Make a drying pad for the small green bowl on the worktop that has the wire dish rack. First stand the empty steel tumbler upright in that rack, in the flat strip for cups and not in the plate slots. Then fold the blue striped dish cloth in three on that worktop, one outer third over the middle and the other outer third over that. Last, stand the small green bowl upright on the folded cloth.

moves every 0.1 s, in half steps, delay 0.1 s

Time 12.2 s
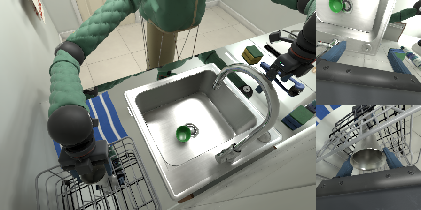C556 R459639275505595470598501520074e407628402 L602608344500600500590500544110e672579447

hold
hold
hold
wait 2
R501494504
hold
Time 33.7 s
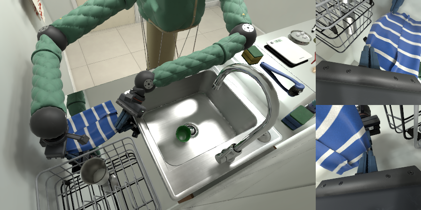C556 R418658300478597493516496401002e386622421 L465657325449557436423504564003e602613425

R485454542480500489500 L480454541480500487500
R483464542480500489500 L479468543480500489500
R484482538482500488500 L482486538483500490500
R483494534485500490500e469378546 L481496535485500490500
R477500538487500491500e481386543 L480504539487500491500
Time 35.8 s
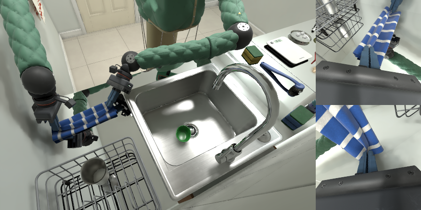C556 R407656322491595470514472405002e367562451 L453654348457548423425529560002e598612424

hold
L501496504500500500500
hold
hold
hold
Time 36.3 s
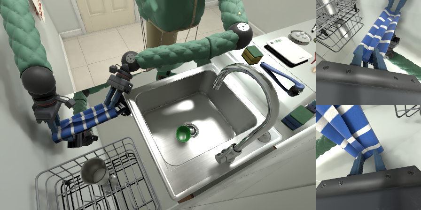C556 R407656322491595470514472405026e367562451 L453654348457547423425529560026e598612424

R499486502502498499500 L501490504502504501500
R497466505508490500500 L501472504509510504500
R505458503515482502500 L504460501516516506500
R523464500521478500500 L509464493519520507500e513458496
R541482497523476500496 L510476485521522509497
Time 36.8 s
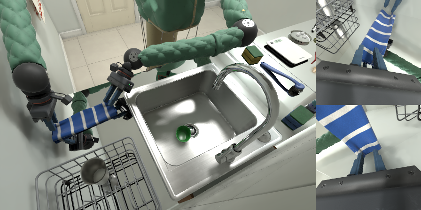C556 R408650322493597478523480405026e367563450 L453648348449552432430521568026e601608424

R554492493523476502500 L512486478521522509500
R557500494521478502494 L517494472519522509495
R549500496517480501500 L518496474519520507500
R533496499513486501500 L512492484514514506500
R516494504 L505492496e483500499
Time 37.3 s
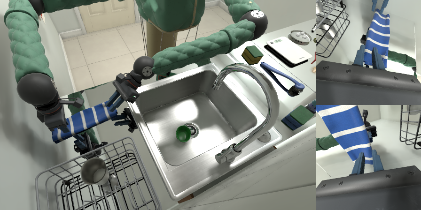C556 R421649319496600496542498409020e369590439 L457647340434559453444502583020e606598423

Re513552482 L503496503501502502500
L502496506500502500500
hold
hold
R499498504
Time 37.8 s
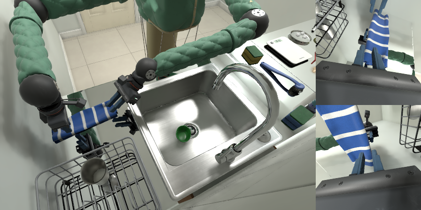C556 R422649319496600497544499410020e371597436 L457646340432559456446500584020e606597423

R499496504 L501498504
L502496506
R497496505
R496496507
hold
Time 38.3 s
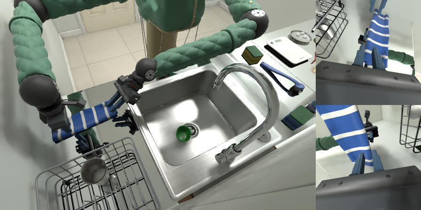C556 R422649319496600497543499410020e371597436 L457646340432559456446500584020e606597423

hold
hold
R499490502 L501492504
R499478504e511522487 L501480504e483490499
R499464504e509502487 L501464504e481476499
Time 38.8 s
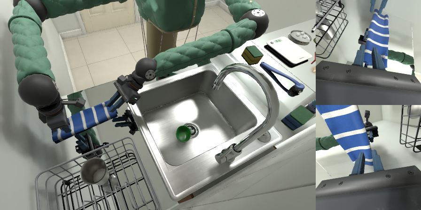C556 R421648319496600497543499410020e371596437 L457646340432559456446500584020e606597423

R500452506e509492487 L502450506e483466499
R500448506e511502487 L502450506e483472499
R499450504e511500487 L501452504e483472499
R497452503e511492487 L501452502e483468499
R499454504e509492487 L501454504e484470501
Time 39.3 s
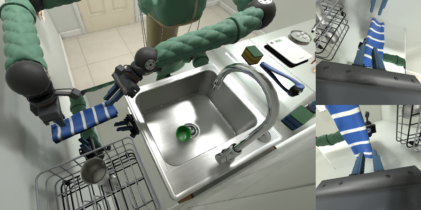C556 R421636319496600497543499410020e371586437 L457633340432559456446500584020e606585423

R500456506e509494487 L501456504e484472501
R500454506e509496487 L501456504e484472501
R499458504e511498487 L502458506e483474499
R499456504e511498487 L502456506e483472499
R499454504e509494487 L501456504e481470499
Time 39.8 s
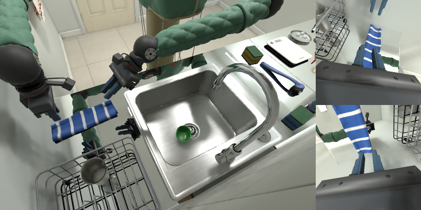C556 R422624319496600497543499410020e371572437 L457621340432559456446500584020e607572423

R500462506e509498487 L501462504e479476500
R500478506e509510487 L502480506e481492499
Re509526489 L501490504
hold
hold
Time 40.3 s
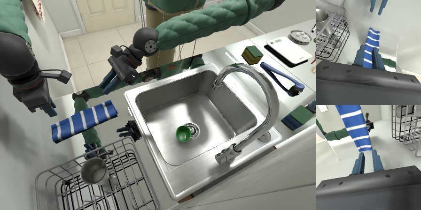C556 R422619319496600497543499410020e370566437 L457616340432559456446500584020e606566423

hold
hold
R523500508500494500504e515560481 L513492525
R551508510500488500511e525582470 L526490549
R579516513500484500500e531594464 L540488568
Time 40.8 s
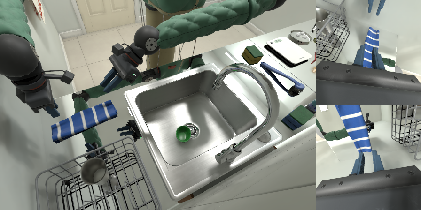C556 R425620320496600497546500411031e371567436 L459616343432559456446500584020e608565423

R592520515502480499508e538598460 L546488581
R600522515502478499500 L550488588
R600522515500478500508 L549488590
R600524515500478500500 L549490590
R602526517501478498507 L550488594e559510517
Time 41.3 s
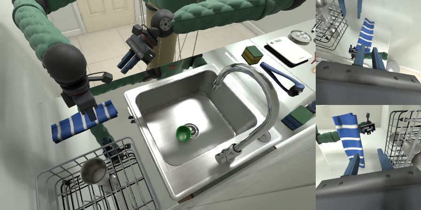C556 R451626323496600497562500422047e379587428 L472613364432559456445500584020e627566426

R602524517501478498500 L549488592e559508518
R602524517502478499508 L549488592e555512520
R604524514502478499500 L549490590e554508520
R601524513500478500508 L544490581e545506518
R602524515501478498500e558530456 L535492565e536504517
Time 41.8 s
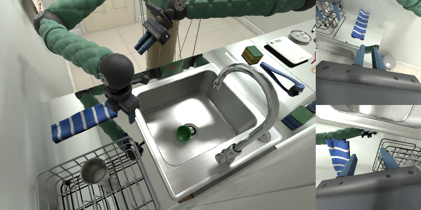C556 R479634326498600499577501437070e393604417 L486611388432558456446500584020e646569432

R602524517501478498507e558522456 L524492547e524502512
R598522516500478500500 L511496524e509498504
R600524515500478500508
R601524513501478498500e570526461 L499498504
R602528515501478498508e566510460 L501496504
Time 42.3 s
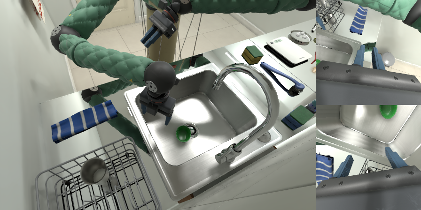C556 R510643329499600499590501456085e412614405 L490610396432559456446500584020e652569435

R594538515501478498500e565520467
R581556514502480499500e562538478
R557578511500488500500
R528592504
R512600505
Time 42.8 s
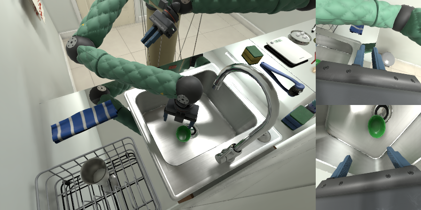C556 R528658331499600500595501469093e423619400 L490610396432559456446500584020e652569435

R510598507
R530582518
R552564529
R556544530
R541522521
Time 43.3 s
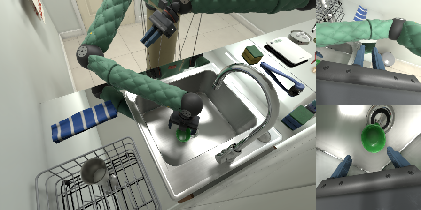C556 R536682335499600500595501469093e429630403 L490610396432559456446500584020e652569435

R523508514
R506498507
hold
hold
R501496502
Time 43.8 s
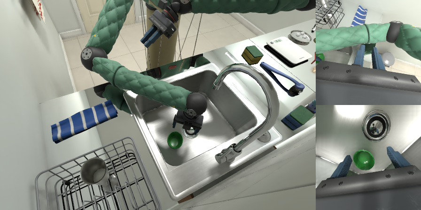C556 R540684337500600500595500469093e433633403 L490610396432559456446500584020e652569435

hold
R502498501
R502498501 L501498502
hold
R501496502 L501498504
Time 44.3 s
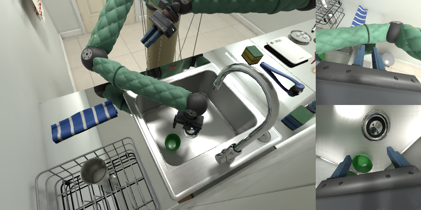C556 R540684337500600500595500469093e433633403 L490610396432559456446500584020e652569435

hold
hold
R486496487500498500500e500492494
R470498473500496500500
R453498459499496498500
R446500455499496498500
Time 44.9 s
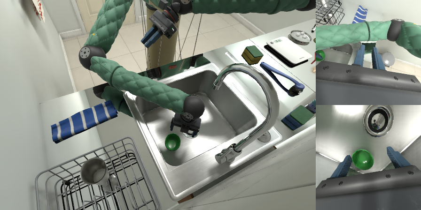C556 R536685333500600500596500471093e431631403 L490610396432559456446500584020e652569435

R454498461
R468498476498498501500
R484498488
hold
R501496502500500500500
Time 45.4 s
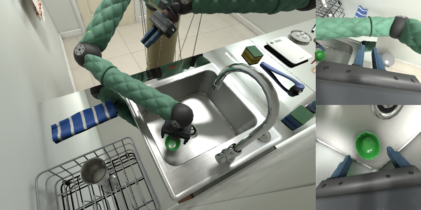C556 R527685324500600500596499473093e427629403 L490610396432559456446500584020e652569435

hold
R501498504
R501516504
R501534504
R502542506501500502500
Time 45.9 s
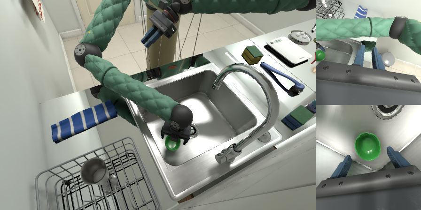C556 R527688325501600500596499473093e427629404 L490610396432559456446500584020e652569435

R501540504501500502497
R501536504
R501530504
R501514502
hold
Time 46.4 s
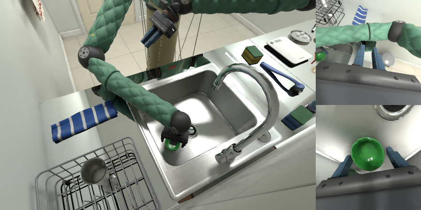C556 R527699325500600500596500473090e429633405 L490610396432559456446500584020e652569435

hold
R501494502500500500479
hold
R501496502
hold
hold
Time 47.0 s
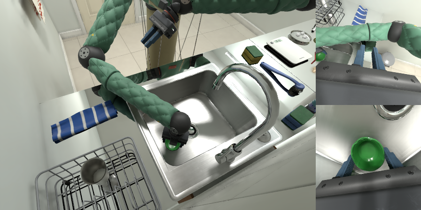C556 R527699325500600501596500473074e429633405 L490610396432559456446500584020e652569435

hold
R501496502500500500494
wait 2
R499472504e504490493
R499446504
R501422502498502499500
R501414504
R499410502
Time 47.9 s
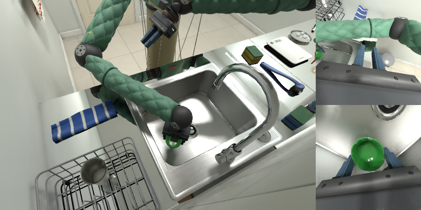C556 R527687325500600499596499472074e427630404 L490610396432559456446500584020e652569435

R501410502
R502410501
R501410502e507472479
R499412502e507470479
R499410502
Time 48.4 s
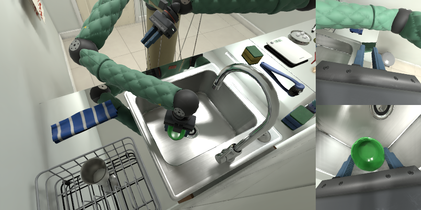C556 R526663325500600499596500472074e425622401 L490610396432559456446500584020e652569435

R495412505
R487416504
R460430505500508500500
R434450508500516500500
R415472510500520500500
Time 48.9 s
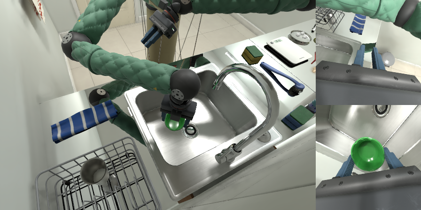C556 R520643326500600499595499468074e421614399 L490610396432559456446500584020e652569435

R408488512500522500500
R410496511500522500500
R408498512501522502500
R408498512501522502500e440466536
R407496510500522500500
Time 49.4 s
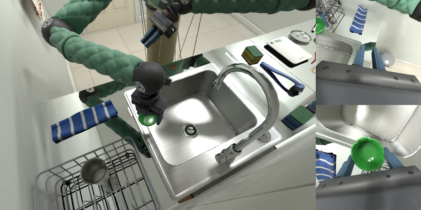C556 R495641328500600499586500450074e402606409 L490610396432559456446500584020e652569435

R405494510500522500500
R408496512500520500500
R408496512500520500500
R408496512500520500500
R410494511500522500500
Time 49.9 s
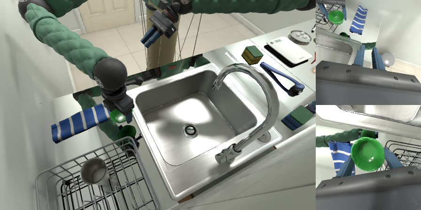C556 R469641331500600500574500433074e384592422 L490610396432559456446500584020e652569435

R407494510500522500500
R405496510500522500500
R406500512500522500500
R412508511500520500500
R415518510500520500500
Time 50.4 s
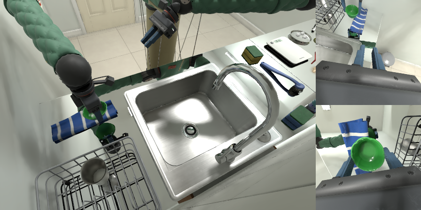C556 R444642333500600500559500419074e372570435 L490610396432559456446500584020e653569435

R432520509500516500500
R452516507500512500500
R476508505
hold
R501496504
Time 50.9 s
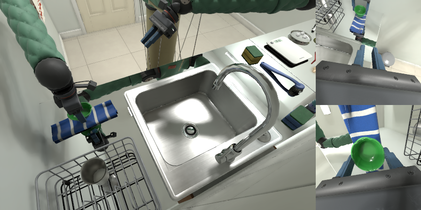C556 R430647334501600500550500413074e368557441 L490610396432559456446500584020e653569435

hold
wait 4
R503496503
hold
hold
hold
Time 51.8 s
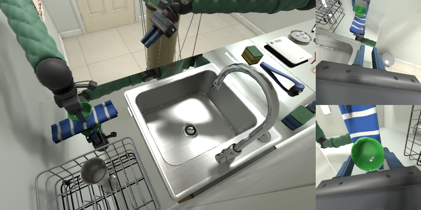C556 R430647335500600500550500413074e368557441 L490610396432559456446500584020e653569435

R495514505
R493532506
R495530505
R499520504
R499514504
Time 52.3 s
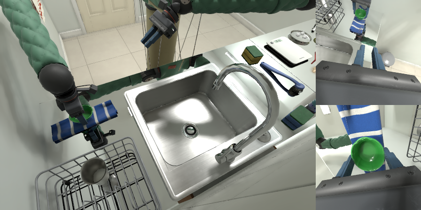C556 R429653335500600500550500413074e368558440 L490610396432559456446500584020e653569435

R501512502498500501522
R501504502
hold
hold
hold
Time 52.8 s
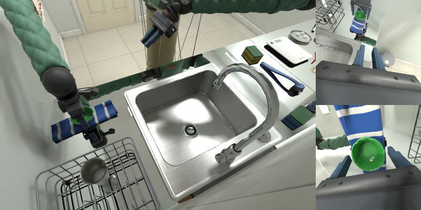C556 R429655335500600499550499413096e369559440 L490610396432559456446500584020e653569435

hold
hold
hold
R499496502
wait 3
R501470504500500500504 L501496504500500500523
R499440504500500500509 L501496504500500500540
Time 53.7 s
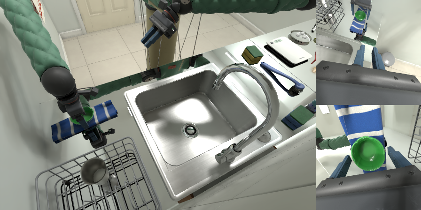C556 R429655335500600500550500413096e369559440 L490610396432559456446500584020e653569435

R498414515 L501496504498500501540
R496404528500500500503 L501498504498500501540
R489400543 L501498504500500500500
R488412553e491436536 L501496504500500500524
R488430547
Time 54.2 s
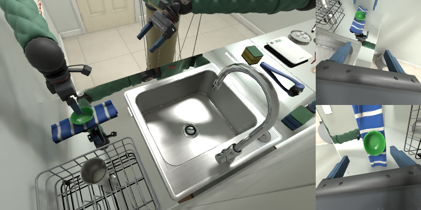C556 R427632342500600500550500413108e367543447 L490610396432559456446500584097e653570435

R493450533
R495474518
hold
R501498502
hold
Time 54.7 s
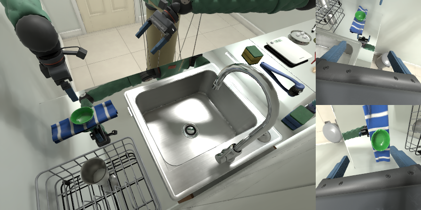C556 R426624347500600500550500413108e366532454 L490610396432559456446500584110e653570435

hold
hold
L502496506
R503494503
L501498504
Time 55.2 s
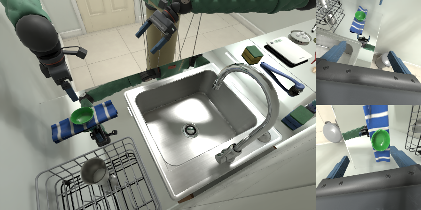C556 R426624347500600500550500413108e366532454 L490610396432558456446501584110e653570435

R501496504
hold
hold
hold
L501496504
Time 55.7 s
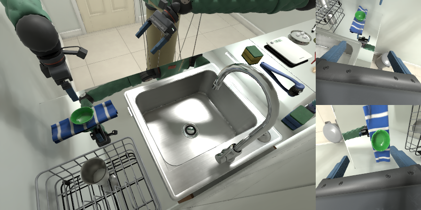C556 R426624348500600500550500413108e366532454 L490610396432558456446500584110e653570435

hold
hold
hold
hold
hold
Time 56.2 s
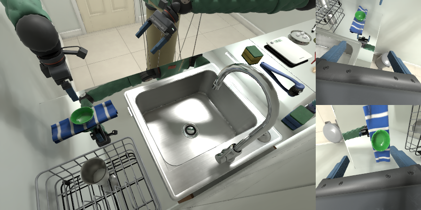C556 R426624348500600500550500413108e366532454 L490610396432558456446500584110e653570435

done
